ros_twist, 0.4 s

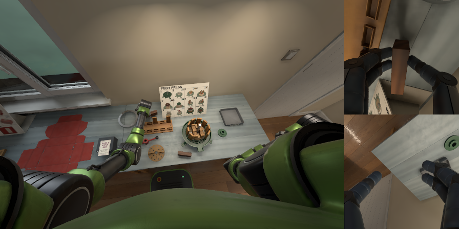R 245 -674 312, 15 -8 -98, 47 88 0, 65, tips 0 -42 145, 12 41 147, -12 40 147. L 653 153 78, 2 1 -100, 96 29 2, 20, tips 0 16 145, 12 -21 146, -12 -20 147. Base. Head -6 59. Camera 102 -9 950, 51 -5 -86, -10 -99 0

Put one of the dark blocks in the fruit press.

right_twist: {linear: {x: 0.000, y: 0.000, z: 0.000}, angular: {x: 0.00, y: 0.00, z: 0.00}}
right_gripper: {position: 0.065}
right_thumb: {thumb_x: 0.000, thumb_y: 0.000, thumb_z: 0.000}
right_index: {index_x: 0.000, index_y: 0.000, index_z: 0.000}
right_middle: {middle_x: 0.000, middle_y: 0.000, middle_z: 0.000}
left_twist: {linear: {x: -0.057, y: -0.101, z: 0.183}, angular: {x: 0.00, y: 0.01, z: -0.09}}
left_gripper: {position: 0.005}
left_thumb: {thumb_x: 0.000, thumb_y: 0.000, thumb_z: 0.000}
left_index: {index_x: 0.000, index_y: 0.000, index_z: 0.000}
left_middle: {middle_x: 0.000, middle_y: 0.000, middle_z: 0.000}
cmd_vel: {linear: {x: 0.000, y: 0.000}, angular: {z: 0.000}}
head: {pan: 0.00, tilt: 0.00}
